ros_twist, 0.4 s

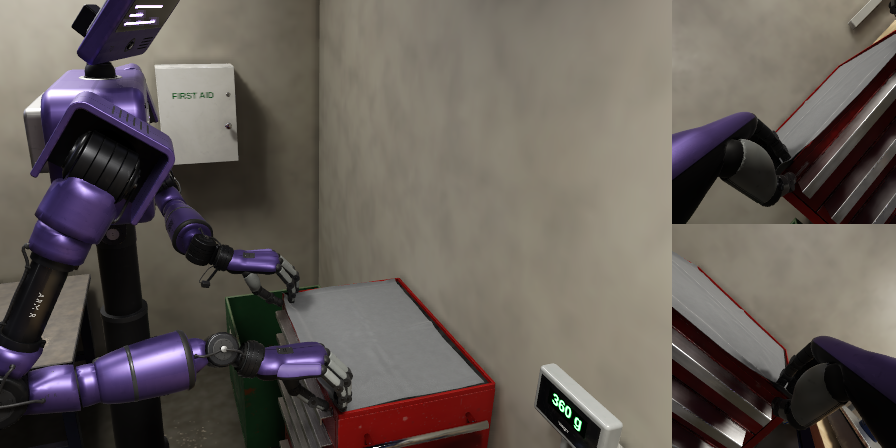R 520 -381 73, 46 -14 -88, 89 0 46, 18, tips 27 64 215, 37 108 218, 7 109 218, -22 107 213, -48 111 191. L 522 190 72, 47 2 -88, -86 23 -46, 18, tips 28 -66 214, 37 -109 218, 7 -110 218, -22 -109 213, -48 -112 191. Camera 160 -1558 1049, 28 89 -36, 95 -30 1

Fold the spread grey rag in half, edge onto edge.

right_twist: {linear: {x: 0.001, y: 0.000, z: -0.001}, angular: {x: 0.01, y: -0.10, z: 0.01}}
right_gripper: {position: 0.000}
right_thumb: {thumb_x: 0.001, thumb_y: 0.015, thumb_z: -0.003}
right_index: {index_x: -0.002, index_y: -0.010, index_z: -0.002}
right_middle: {middle_x: 0.000, middle_y: -0.009, middle_z: -0.004}
right_ring: {ring_x: 0.000, ring_y: -0.003, ring_z: 0.000}
right_little: {little_x: 0.000, little_y: -0.006, little_z: 0.000}
left_twist: {linear: {x: 0.002, y: -0.001, z: 0.000}, angular: {x: -0.03, y: -0.08, z: -0.01}}
left_gripper: {position: 0.000}
left_thumb: {thumb_x: 0.000, thumb_y: -0.011, thumb_z: -0.002}
left_index: {index_x: -0.002, index_y: 0.010, index_z: -0.001}
left_middle: {middle_x: 0.000, middle_y: 0.008, middle_z: -0.001}
left_ring: {ring_x: 0.000, ring_y: 0.006, ring_z: 0.000}
left_little: {little_x: 0.000, little_y: 0.006, little_z: 0.000}
